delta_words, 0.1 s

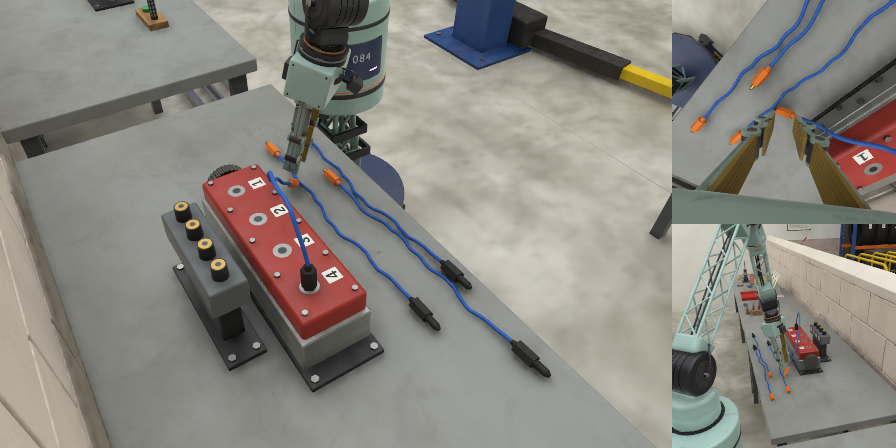R -83 701 925, -24 97 2, -31 -5 -95, 36. Camera 798, 0 70 72, 100 0 0

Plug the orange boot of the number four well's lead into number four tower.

R left 2 tipnear 2 cw 9 tipright 1
